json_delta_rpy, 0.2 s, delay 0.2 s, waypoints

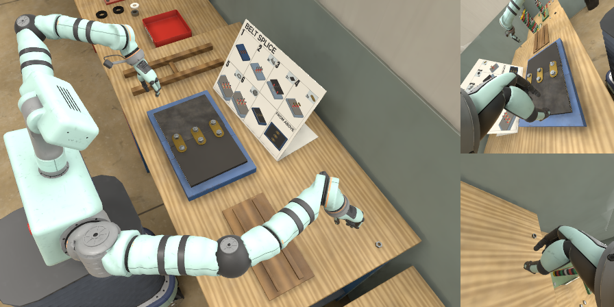R 711 -448 933, 0 0 -100, 70 -71 0, 17, tips 13 19 105, 12 60 106, 5 36 62. L 426 247 1001, 0 -1 -100, -43 90 -1, 17, tips 13 -19 104, 13 -61 105, 5 -37 62. Base. Camera 221 -614 1887, 29 47 -83, 86 -51 0

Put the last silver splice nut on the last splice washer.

{"right": {"position": {"x": 1.7, "y": -1.0, "z": -2.0}, "rotation": {"roll": 0.0, "pitch": 0.1, "yaw": 0.7}, "thumb": {"thumb_x": 0.0, "thumb_y": 0.1, "thumb_z": 0.0}, "index": {"index_x": 0.8, "index_y": -0.3, "index_z": 0.0}, "middle": {"middle_x": 0.0, "middle_y": 0.1, "middle_z": -0.5}}, "left": {"position": {"x": 1.7, "y": -1.0, "z": 0.0}, "rotation": {"roll": 0.1, "pitch": 0.1, "yaw": -0.3}, "thumb": {"thumb_x": 0.4, "thumb_y": 0.4, "thumb_z": 0.0}, "index": {"index_x": -0.2, "index_y": -0.6, "index_z": 0.0}, "middle": {"middle_x": 0.0, "middle_y": 0.0, "middle_z": -0.5}}, "base": {"forward": 17.1, "left": -105.7, "turn_left": 3.9}}
